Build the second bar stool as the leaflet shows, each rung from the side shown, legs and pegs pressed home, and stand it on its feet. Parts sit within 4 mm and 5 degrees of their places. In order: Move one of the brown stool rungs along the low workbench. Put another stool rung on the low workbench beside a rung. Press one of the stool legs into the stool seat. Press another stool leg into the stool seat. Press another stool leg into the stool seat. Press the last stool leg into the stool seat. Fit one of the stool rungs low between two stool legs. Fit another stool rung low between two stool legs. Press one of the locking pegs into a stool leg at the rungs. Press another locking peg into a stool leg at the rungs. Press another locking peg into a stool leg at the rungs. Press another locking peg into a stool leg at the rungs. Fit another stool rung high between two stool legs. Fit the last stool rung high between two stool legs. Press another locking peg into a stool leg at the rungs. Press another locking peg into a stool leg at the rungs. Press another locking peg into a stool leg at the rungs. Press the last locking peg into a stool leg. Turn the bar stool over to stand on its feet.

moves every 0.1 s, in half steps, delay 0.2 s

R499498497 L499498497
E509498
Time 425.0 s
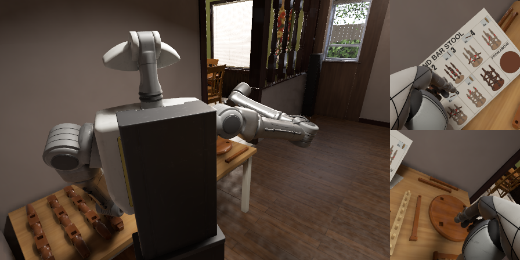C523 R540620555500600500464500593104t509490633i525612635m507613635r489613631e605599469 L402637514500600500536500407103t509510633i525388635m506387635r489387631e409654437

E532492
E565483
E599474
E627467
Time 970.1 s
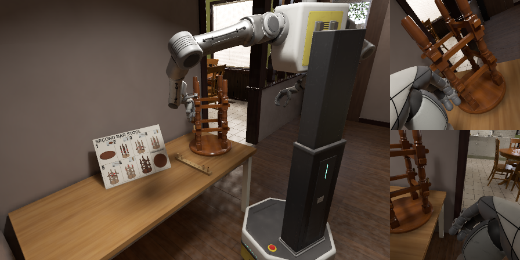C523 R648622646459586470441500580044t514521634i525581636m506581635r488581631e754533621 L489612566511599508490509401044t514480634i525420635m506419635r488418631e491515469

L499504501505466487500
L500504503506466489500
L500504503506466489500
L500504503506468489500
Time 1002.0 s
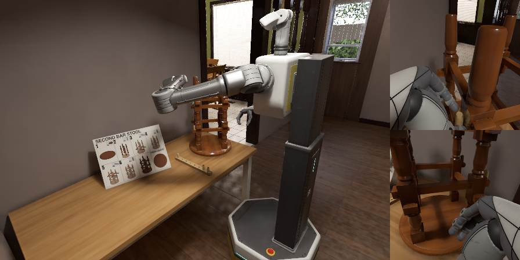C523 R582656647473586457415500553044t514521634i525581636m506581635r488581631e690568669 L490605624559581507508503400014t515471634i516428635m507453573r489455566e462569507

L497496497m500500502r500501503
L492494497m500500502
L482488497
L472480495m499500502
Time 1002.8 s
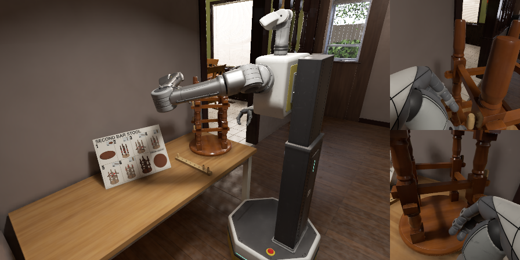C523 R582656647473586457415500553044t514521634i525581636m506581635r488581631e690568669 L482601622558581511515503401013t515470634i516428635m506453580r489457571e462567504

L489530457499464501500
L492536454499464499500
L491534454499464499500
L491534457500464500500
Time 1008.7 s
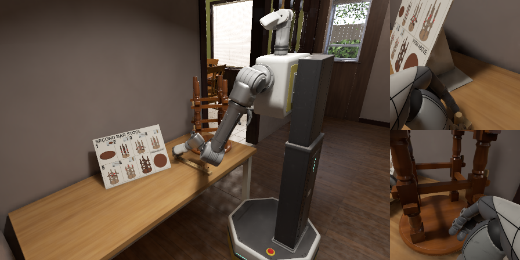C523 R582656647473586457415500553044t514521634i525581636m506581635r488581631e690568669 L461693604486582555597502522007t516466634i517433635m507453580r489457571e515636498

hold
Li501505500
Lt500496499i501505498
Lt501486495i503515494m500500497r500500498
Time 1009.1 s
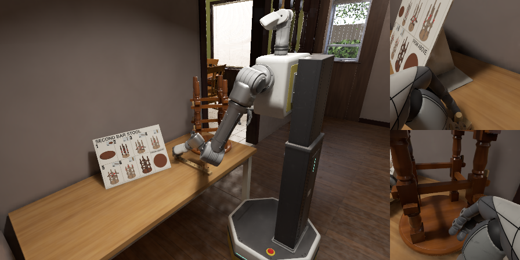C523 R582656647473586457415500553044t514521634i525581636m506581635r488581631e690568669 L461693604486582555597502522003t516464634i517437636m507453580r489457571e515636498

Lt502475491i504524489r500500497
Lt503473489i505525488m500500496r500500497
Lt503474489i504525488m500500497r500500497
Lt503474489m500500497r500500497
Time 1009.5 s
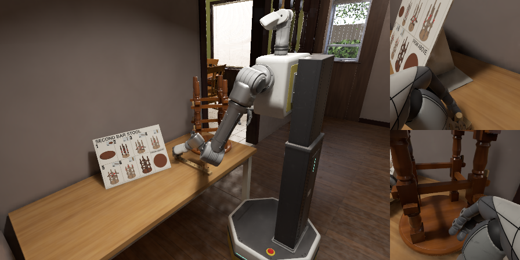C523 R582656647473586457415500553044t514521634i525581636m506581635r488581631e690568669 L461693604486582555597502522000t516463634i519439635m507453577r489456568e515636498

Lt503474489m500500497r500500497
Lt503474489m500500497r500500497
Lt503474489m500500497r500499497
Lt503474489m500500497r500499497
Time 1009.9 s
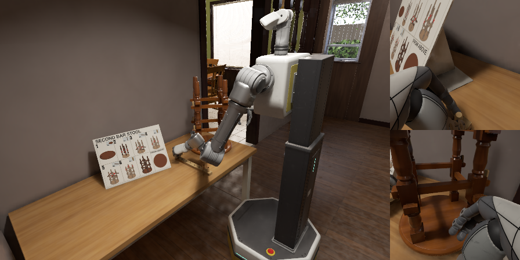C523 R582656647473586457415500553044t514521634i525581636m506581635r488581631e690568669 L461693604486582555597502522000t516462633i517439635m507453574r489456565e515636498

Rt500497501i499505501m500496498r500499500 Lt503474489m500500497
Rt498488502i497515502m499481487r500487495 Lt503474489m500500497r500499498
Rt496479501i494521501m500468465r500468476 Lt503474489m500499497
Rt496477499i494524498m501473455r500464454 Lt503474489r500499499
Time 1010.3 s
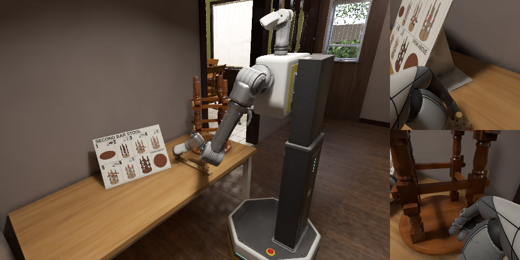C523 R582656647473586457415500553050t512513636i524591637m505568627r489573628e690568669 L461693604486582555597502522000t516462633i517439635m507453570r489455561e515636498

Rt497480497i494517496m501486461r499478451 Lt503474489m500499498r499498499
Ri496510497r500493469 Lt503474489
Rm500500492r501499488 Lt503474489
Rm500500497r501500494 Lt503474489
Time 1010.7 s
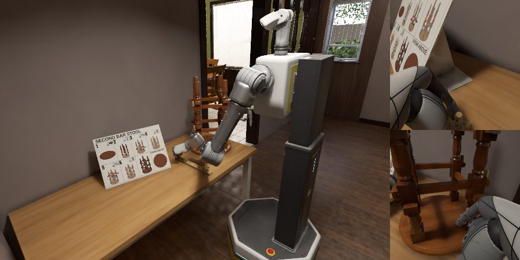C523 R582656647473586457415500553073t509491633i516612634m506547582r488543577e690568669 L461693604486582555597502522001t516462633i517439635m507451568r489453560e515636498

Rr501500495 Lt503474489
Rt500504501i500495502 Lt503474489
Rt501507501i500490502 L500494497t503474489
Rt501510501i500487501 L500490497499500499500t503474489
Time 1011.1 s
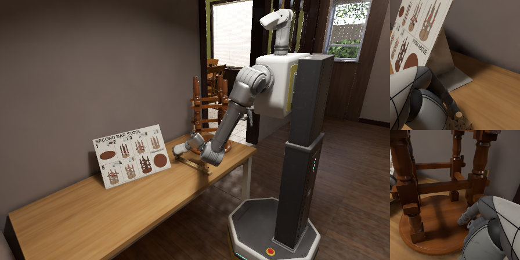C523 R582656647473586457415500553073t509490633i516612634m506547580r489543572e690568669 L461693604486582555597502522001t516462633i517439635m507451568r488453560e515636498

Rt502511500i500488500 L500484497t503474489
Rt502510500i500491500 L503478497t503474489
Rt502510500i500491500 L503470497t503474489
Rt502510500i500490500 L503464497t503474489
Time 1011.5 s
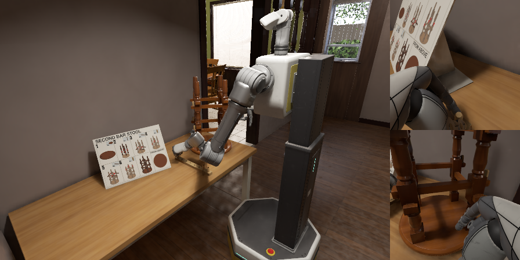C523 R582656647473586457415500553052t511503634i516596636m506547580r489543572e690568669 L461690604486582555597501522001t516462633i517439635m507451568r488453560e514636497

Rt502510500i500490500 L500460497t503474489
Rt502510500i500490500 L500458497500502500500t503474489e485492492
Rt502510500i500490500 L503446497500510500500t503474489e474484480
Rt501508500i500489500 L507434496500520500500t503474489e464478468
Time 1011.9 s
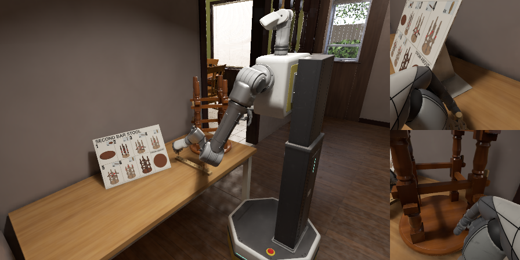C523 R582656647473586457415500553034t513515634i516584636m506547580r489543572e690568669 L462682604487582555598501522001t516462633i517439635m507451568r488453560e513635496

R500498484500496500500t501507500i500494500 L509420492500528500500t503474489e454468458
R501502467499490501500t501507500i500493499 L509410492500534500500t503474489e443456454
R502504445496484501500t499500500i500495499 L507404493501538499500t503474489e436446455
R503508425494478502500t500508498i501486497m500500498r500501498 L509404495501538499500t503474489e432440459
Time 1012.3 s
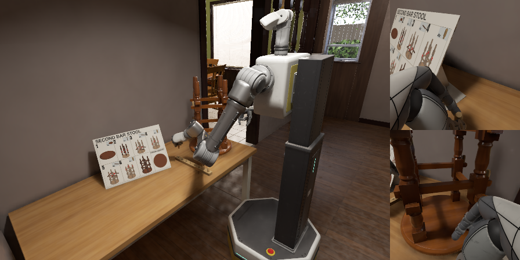C523 R582657644474586456413500550020t514525634i516575636m506547580r489543572e689569669 L464667603496583556600501504001t516462633i517439635m507451568r488453560e504629487

R500510412493474504500t500501500i500499500m500501500r500501500 L510408494500538497500t503474489e433434463
R496512402493474504500t501504500m500500501 L512408495500538497500t503474489e434428468
R482516404494480502500t500503500i500499500m500500501r500500501 L509410498500538497500t503474489e434422473
R462522408496488501500t501513497i502487496m500500497r500500497 L505414503500538500500t503474489e435416480
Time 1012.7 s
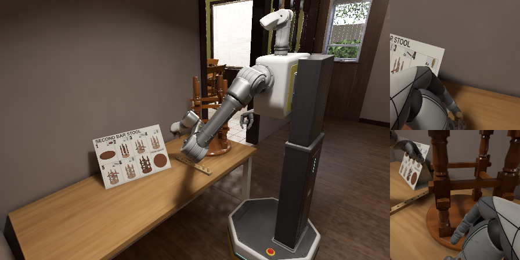C523 R582659626481583448406500535014t515528634i517569635m506547580r489544571e686574669 L466648602512583555598501478001t516462633i517439635m507451567r488453560e491616480

R446524414t500500501i499502500m501500500r500499500 L502420509500538500500t503474489
R438524421500500500500m500500501 L502426514500538497500t503474489
R437526425500504500500t499494502i498510503r500500502 L502432520500538497500t503474489
R435528427500506500500e416580489 L501434523501538499500t503474489
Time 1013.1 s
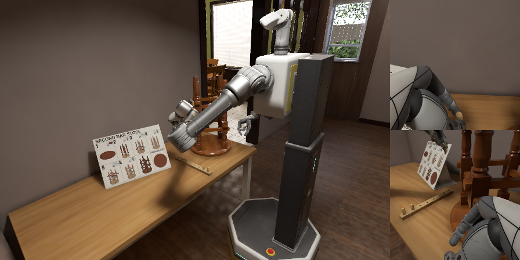C523 R570665607483582445405500530011t515531634i516570635m507547580r489543571e672588671 L468631604528583549587500450001t517462633i517439635m507451567r488453560e479599477

R432526429 L501438531501538499500t503474489
R429524432500504500500 L499446538500536500500t503474489
R425518433e407566473 L499450547500536500500t503474489
R425512436e403556471 L500454548499538499500t503474489
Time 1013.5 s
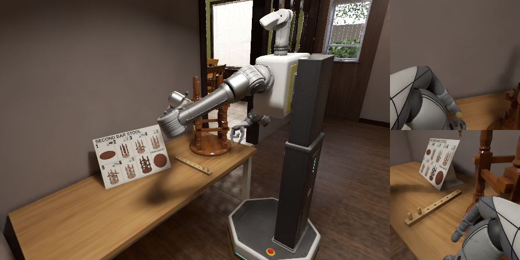C523 R555671592481581445406500533013t515530634i516572636m507547580r489544572e654605668 L469619611540583540571500429001t517462633i517439635m507451567r488453560e469584482

R420510437503502500500e400548468 L498454549500538500500t503474489
R417510440e400542463 L497454551501536499500t503474489
R416510441e402536461 L497452551501536499500t503474489
R416508444501500501500e406530460 L497452551500536500500t503474489
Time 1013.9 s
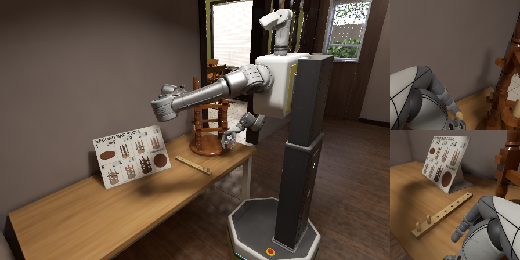C523 R538673579481582446406500534013t515530634i516572636m507547580r489544572e634616661 L469611621550582528549499413001t517462633i517439635m507451567r488453560e463570493

R412506449e406524457 L502452560500536500500t503474489
R408506456e409516458 L510454571500536500500t503474489
R406504463500500503500e412510458 L520460586501532501500t503474489
R407504470501500504500e420504458 L529470597501526501500t503474489
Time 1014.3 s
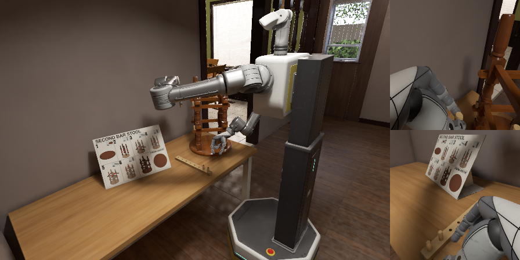C523 R519675569481582446406500534013t515530634i516572636m507547580r489544572e615621652 L470602633556582514525499403001t517462633i517439635m507451567r488453560e461563511

R426518480e443508460 L536480601501518501500t503474489
R454536487e470516460 L539486602501512501500t503474489
R481542493e493520468 L539490599501508501500t503474489
R497536497e506518476 L538488594503508503500t503474489
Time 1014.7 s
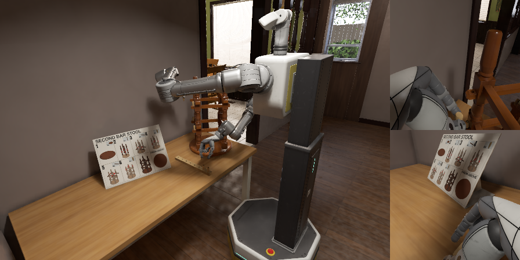C523 R506680565480582446406499533013t515530634i516572636m507547580r489544572e602623644 L476599651557581508513500401001t517462633i517439635m507451567r488453560e466562536

R504524499e508514485 L535492581503506503500t503474489
Re505506493 L531500566501504501500t503474489
L530508540t503474489
L530514516t503474489
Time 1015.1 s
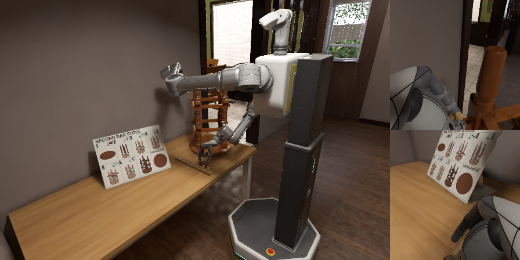C523 R505685565479582446406498534013t515530634i516572636m507547580r489544572e603625640 L483598670558581505507501400001t517462633i517439635m507451567r488453560e475560555

L521510500t503474489
Lt503474489
Lt503474489
Lt503474489
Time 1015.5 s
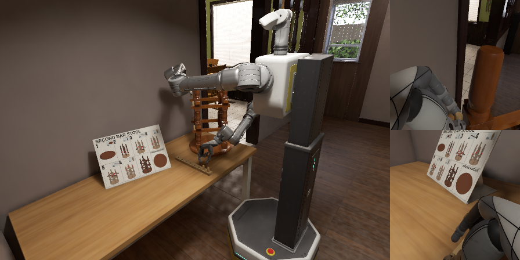C523 R505685565479582447406498534013t515530634i516572636m507547580r489544572e603625640 L487599671557582505508501400001t517462633i517439635m507451567r488453560e476562557

Lt503474489
Lt503474489
L504498499t503474489
Lt503474489
Lt503474489
Lt503474489
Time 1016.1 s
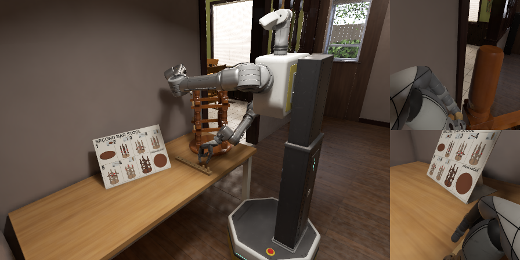C523 R505685565479582446406498534013t515530634i516572636m507547580r489544572e603625640 L487600671557582505508501400001t517462633i517439635m507451567r488453560e476562557

Lt503474489
Lt503474489
L504498496t503474489
L507500496t503474489
L509504495501500501500t503474489
L507504496t503474489
L506504498t503474489
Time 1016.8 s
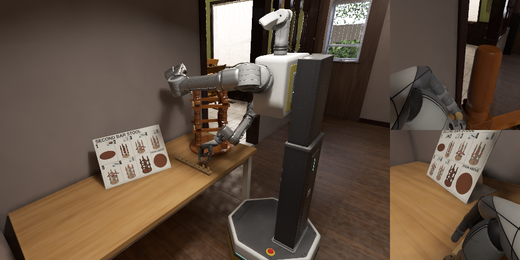C523 R505685565479582446406498534013t515530634i516572636m507547580r489544572e603625640 L488600671557582506508502400001t517462633i517439635m507451567r488453560e476562556

L504502499t503474489
L504504499t503474489
L503504500t503474489
L503506500t503474489
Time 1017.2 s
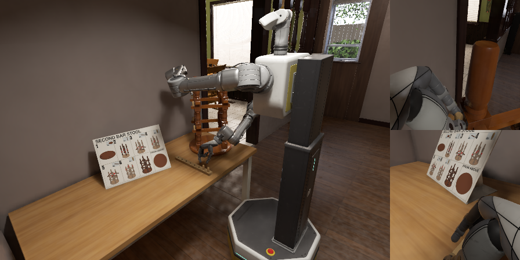C523 R505685565479582446406498534013t515530634i516572636m507547580r489544572e603625640 L488601671557582506508502400001t517462633i517439635m507451567r488453560e476563555

L503506500t503474489
L503506497t503474489
L502508496t503474489
L502508496t503474489
